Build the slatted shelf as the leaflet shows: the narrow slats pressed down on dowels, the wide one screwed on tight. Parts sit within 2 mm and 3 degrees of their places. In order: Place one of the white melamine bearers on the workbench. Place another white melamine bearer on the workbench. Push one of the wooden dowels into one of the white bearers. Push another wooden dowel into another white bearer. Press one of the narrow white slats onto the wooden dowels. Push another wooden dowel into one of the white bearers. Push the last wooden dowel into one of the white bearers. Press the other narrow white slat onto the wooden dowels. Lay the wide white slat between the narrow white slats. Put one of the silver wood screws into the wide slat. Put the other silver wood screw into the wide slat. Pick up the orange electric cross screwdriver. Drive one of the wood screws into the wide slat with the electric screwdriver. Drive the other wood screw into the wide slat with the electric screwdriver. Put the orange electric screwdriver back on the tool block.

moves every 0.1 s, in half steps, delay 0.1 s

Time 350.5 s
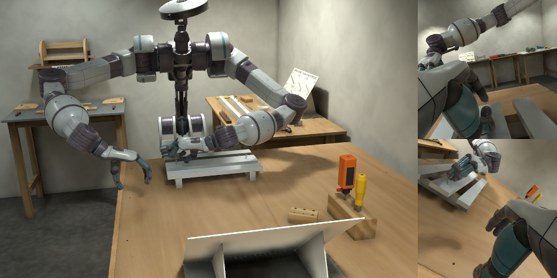C518 R423652596519598503597480515080t522507653i530608655m506608655e331571676 L459653652445579529583547529003t524459633i527426636m509445586e596617714

Lm500501505
hold
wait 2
L500498500
hold
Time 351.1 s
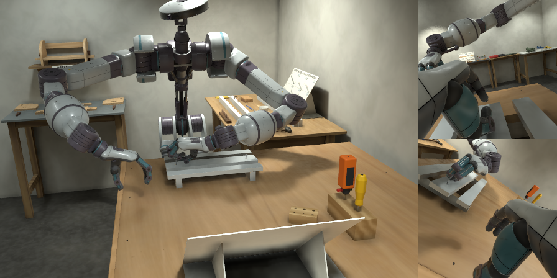C518 R423652596519598503597480515080t522507653i530608655m506608655e331571676 L459653652445579529583547529003t524459633i527425636m509446592e596617714

L500498500
hold
hold
L500496500
L500492500
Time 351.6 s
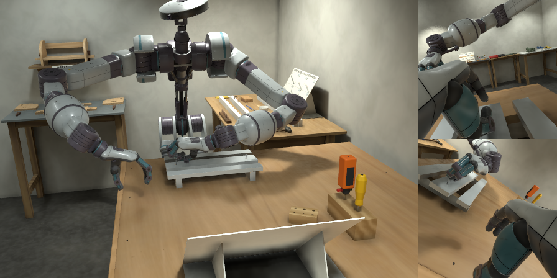C518 R423652596519598503597480515080t522507653i530608655m506608655e331571676 L459653652445579529583547529003t524459633i527425636m509446592e596617714

L500486500
L500482500e506484494
L498478499497500496500
L497476501496498491500
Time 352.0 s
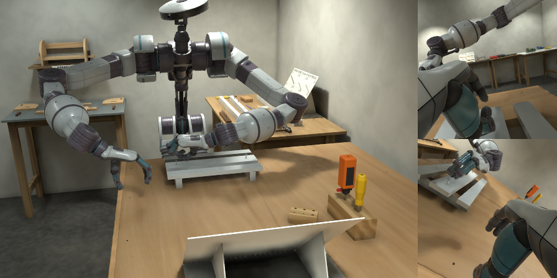C518 R423652596519598503597480515080t522507653i530608655m506608655e331571676 L459650652446579529583547529003t524459633i527425636m509446592e596615713

L496472503495498488500
L498466499493498487500
L497464501492500485500
L496464503492498485500
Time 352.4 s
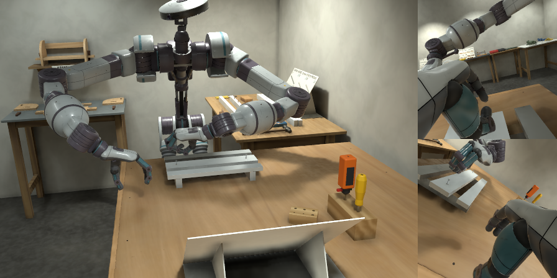C518 R423652596519598503597480515080t522507653i530608655m506608655e331571676 L459644652452584525587541528003t524459633i527425636m509446592e598608710

L496468503493498487500
L500474500496498491500e505458482
L501484498497500494500
hold
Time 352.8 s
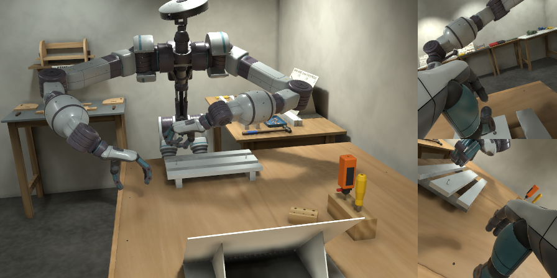C518 R423652596519598503597480515080t522507653i530608655m506608655e331571676 L459638652459589521590535527003t524459633i527425636m509446592e600598706

hold
hold
Lt500501502i500497502m499499501
Lt500508509i498487512m499498514
Lt500525519i499467519m498488538
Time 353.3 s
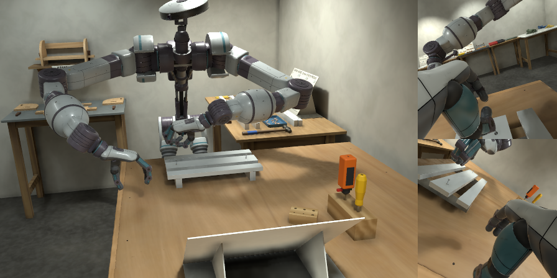C518 R423652596519598503597480515080t522507653i530608655m506608655e331571676 L459638652460589520590534527007t524461636i526421640m508446596e600596705

Lt501543518i499455515m497454556
Lt501542510i504462505m498429545
Lt498530500i505480498m499438522
Lt497514497i504493498m500470502
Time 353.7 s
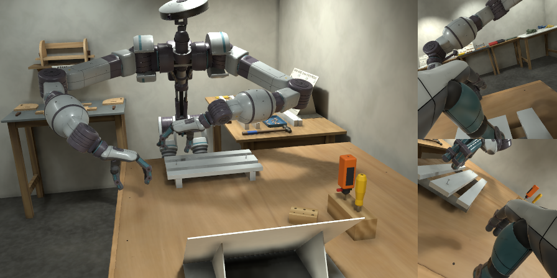C518 R423652596519598503597480515080t522507653i530608655m506608655e331571676 L459638652460589520590534527102t525505654i527375655m505391654e600596705

Li502496499m500489499
hold
hold
hold
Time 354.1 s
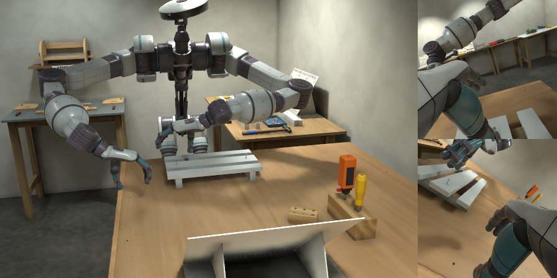C518 R423652596519598503597480515080t522507653i530608655m506608655e331571676 L459638652460589520590534527119t522514652i530370654m505370654e600596705

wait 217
Rt500501500i500498500m500498500 L514494491501496498500t499493501i500501500m500502500
Rt500504500i500495500m500495500 L528486481502490496500t499489502i500505501m500505500
Rt500508500i500492500m500492500 L545480472503484495500t500487501i500508501m500509500
Rt500510500i500490500m500490500 L553478469501480494500t500488500i500509500m500510500
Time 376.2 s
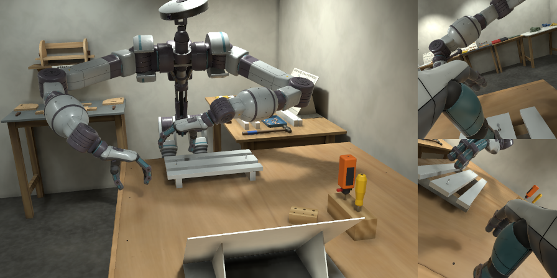C518 R423652596519598503597480515075t522510653i530605655m506605655e331571676 L462636649461590519589532531112t521506653i530374654m505374654e602595706

Rt500511500i500489500m500489500 L562472460502476492500t500489500i500510500m500511500
Rt500510500i500489500m500489500 L566468456503474490500t500489500i500510500m500511500
R503498504t500509500i500489500m500489500 L574464451503470490500t500489500i500510500m500511500e535444523
R506498506500498500500t500509500i500489500m500489500 L578462451503468490500t500493500i500511500m500511500
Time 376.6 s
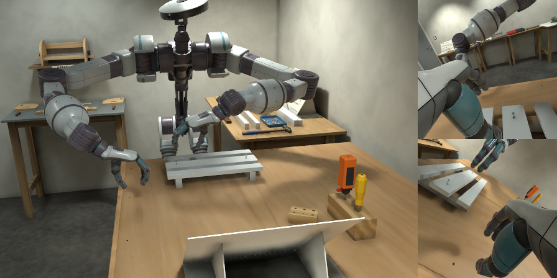C518 R423652596519598503597480515046t522523653i530590655m506590655e331571676 L478629639463592514583526550080t522490653i530389655m506389654e610584712

R510496507501496498500t500510500i500489500m500489500 L578460451501468489500t500495500i500511500m500511500
R513492509t499510500i500489500m500489500 L576462450502468488500t500496500i500510500m500510500
R516494513501496498500t499511500i500490500m500494500 L577464448502468488500i500505500m500505500
R518494514499496497500t500511500i500495500m500494500 L578466451504470488500t500497500i500503500m500503500e519456519
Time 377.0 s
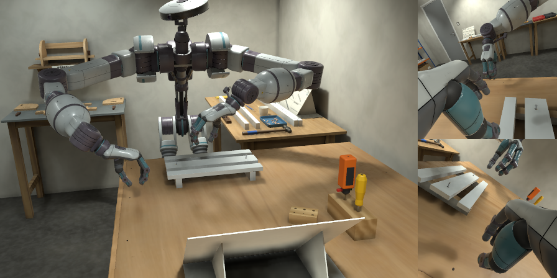C518 R426651598520598504596480517024t521534654i530578655m506578655e331571676 L492622630467594508572519566063t521485653i530401655m506401654e615577716

R519492515500494496500t500503499i500497499m500497499 L579468449503470490500t500499500i500502500m500501500
R521490516502494496500t502514495i500489496m500491497 L580466447501468489500t500491499i500508499m500504499
R525488518502492496500t500502500i500499500m500498500e506494494 L583470447502470488500t500498500i500501500m500501500
R527486521502492496500t500506499i500498500m500499500 L582472448502472488500t500494500i500503500m500502500
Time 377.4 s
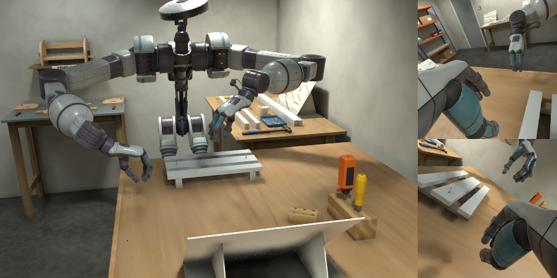C518 R430649601522597505595477521003t522546651i530568653m506571653e331572675 L509615619473596504557513581054t522479653i530406654m506404654e618569719

R528486524502492496500t501513496i500494498m500497498 L583478451501474489500t500503501i500496501m500499501e506472510
R531486528502492496500t499497501i500502501m500501500 L583480451500474491500i500498500
R533484531500490496500t500499500i500501500m500499500 L584486452502476492500t500503500
R535488537501490494500t499492503i500505502m500503502 L586494453502478492500m500499500
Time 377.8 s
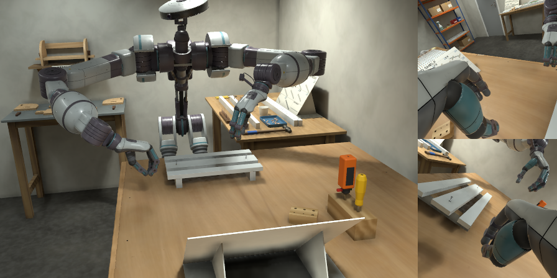C518 R436646607524597507593475527000t522549651i530569653m506570653e332570675 L526611608479598501541508591057t521480654i530403655m506403655e620564722

R539486534501490494500 L588490449500480491500e502486501
R541488533502492496500 L588488449500482491500
R545494535502494496500 L586488448502482492500
R544498537e508498493 L588490449502480492500
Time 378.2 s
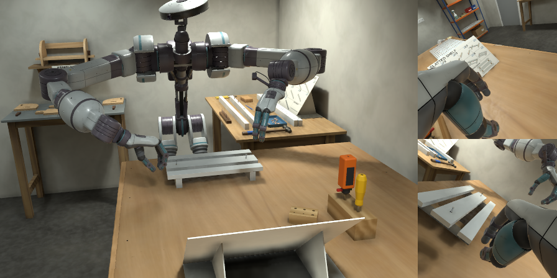C518 R444643614527596509590472532008t521543653i530572655m506572655e333571674 L545609598484599500528505596058t521481653i530403654m506403655e620562722

R542504536501498498500 L586490448500480491500
R540504535 L588490449500480491500e493484487
R538508531 L589490448502480492500
R536506526 L589488448502480492500
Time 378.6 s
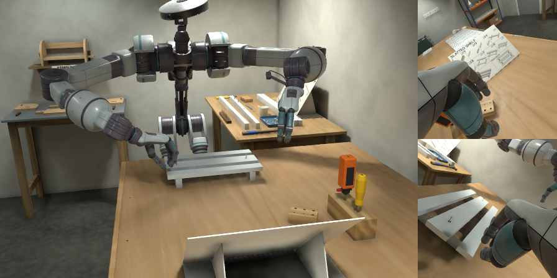C518 R453644622527596510590471533008t521543653i530572655m506572655e334571673 L564607587489599499515502599058t521481653i530403654m506403655e619559719

R536502526e509496491 L588486449499480493500
R533504527 L587490451500480491500
R532506526 L584492452500480491500e481486472
R525514522 L583492451500482491500
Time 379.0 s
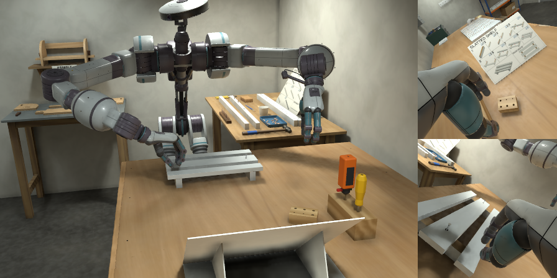C518 R461645627527596510590471533008t521543653i530572655m506572655e336571671 L582604577493600500500500600058t521481653i530403654m506403655e616558715

R517520516 L584492447500482491500
R510524510 L582496444502482492500
R505522503 L572498441499484493500
R502524501 L557506444499488493500e456494450
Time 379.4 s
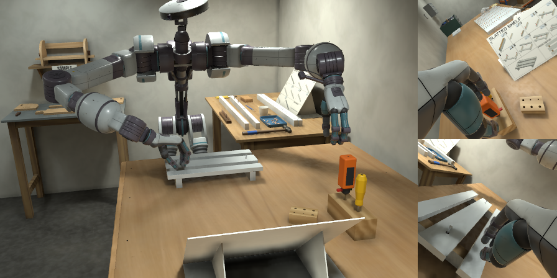C518 R464649630527596510590471534008t521543653i530572655m506572655e338573670 L600603566497600501487499599058t521481653i530403654m506403655e610556706

R500522500 L534518453
R500516500 L516524461
R499514502 L507528470499498497500
R502512501 L506516476
